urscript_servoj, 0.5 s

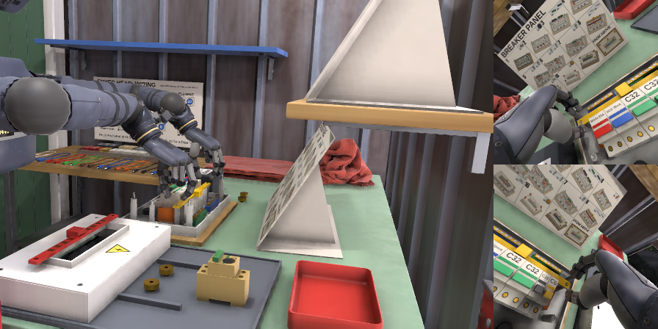R joints 92 20 -94 108 51 -90 96, 535 -10 922, 5 -1 -100, 99 -12 5, 27, tips 15 26 124, 24 67 126, 6 68 126, -10 40 66, -21 39 60. L joints 87 57 -88 113 56 -65 56, 565 215 922, 4 -1 -100, -99 13 -4, 26, tips 15 -27 124, 24 -67 126, 6 -67 126, -10 -40 66, -22 -39 60. Torso joints 626. Base. Camera 774 -968 1192, -8 98 -19, 99 9 5
servoj([1.6010, 0.3507, -1.6477, 1.8774, 0.8878, -1.5665, 1.6780]) # right
rq_move(185) # right
set_thumb([0.015, 0.026, 0.124]) # right
set_index([0.024, 0.067, 0.126]) # right
set_middle([0.006, 0.068, 0.126]) # right
set_ring([-0.010, 0.040, 0.066]) # right
set_little([-0.021, 0.039, 0.060]) # right
servoj([1.5116, 0.9947, -1.5437, 1.9778, 0.9751, -1.1342, 0.9851]) # left
rq_move(187) # left
set_thumb([0.015, -0.027, 0.124]) # left
set_index([0.024, -0.067, 0.126]) # left
set_middle([0.006, -0.067, 0.126]) # left
set_ring([-0.010, -0.040, 0.066]) # left
set_little([-0.022, -0.039, 0.060]) # left
set_torso([0.626])
set_base([0.000, 0.000, 0.0000])

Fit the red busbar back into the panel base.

servoj([1.6657, 0.6641, -1.6138, 2.1586, 0.9508, -1.5795, 1.6240]) # right
rq_move(184) # right
set_little([-0.021, 0.039, 0.059]) # right
servoj([1.5838, 0.7862, -1.5261, 2.0870, 0.9637, -1.3566, 1.2316]) # left
rq_move(186) # left
set_middle([0.006, -0.066, 0.126]) # left
set_little([-0.021, -0.039, 0.060]) # left
set_base([0.000, 0.000, -0.0002])
